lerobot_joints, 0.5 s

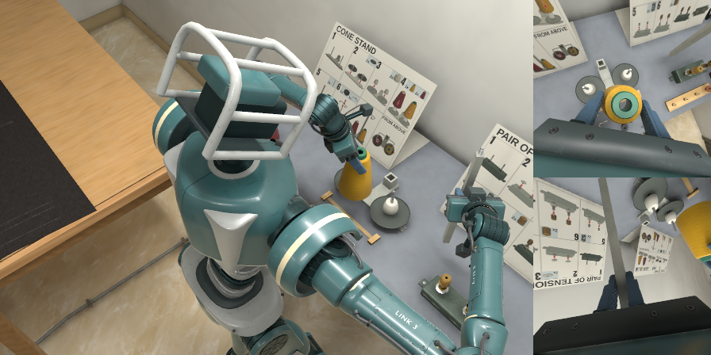R joints 56 86 -61 122 -78 31 -19, 469 -257 294, 60 59 -54, -71 71 0, 16. L joints 70 25 -71 126 -123 94 58, 390 1 249, 38 -27 -88, -56 -83 2, 62. Torso joints 477. Base. Camera -283 -577 1271, 35 52 -78, 79 -61 -6
{"right_j1.pos": 56.5, "right_j2.pos": 86.1, "right_j3.pos": -60.5, "right_j4.pos": 121.8, "right_j5.pos": -78.3, "right_j6.pos": 31.5, "right_j7.pos": -19.0, "right_grip.pos": 14, "left_j1.pos": 70.0, "left_j2.pos": 25.1, "left_j3.pos": -70.7, "left_j4.pos": 126.1, "left_j5.pos": -123.0, "left_j6.pos": 93.9, "left_j7.pos": 57.6, "left_grip.pos": 57, "t1.pos": 476.6, "forward.pos": 0.0, "left.pos": 0.0, "turn_left.pos": 0.0}

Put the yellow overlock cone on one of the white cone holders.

{"right_j1.pos": 56.5, "right_j2.pos": 86.3, "right_j3.pos": -60.5, "right_j4.pos": 121.9, "right_j5.pos": -78.1, "right_j6.pos": 31.4, "right_j7.pos": -19.1, "right_grip.pos": 6, "left_j1.pos": 74.2, "left_j2.pos": 11.9, "left_j3.pos": -71.4, "left_j4.pos": 105.4, "left_j5.pos": -123.7, "left_j6.pos": 90.3, "left_j7.pos": 51.4, "left_grip.pos": 41, "t1.pos": 476.7, "forward.pos": 0.0, "left.pos": -0.1, "turn_left.pos": 0.0}
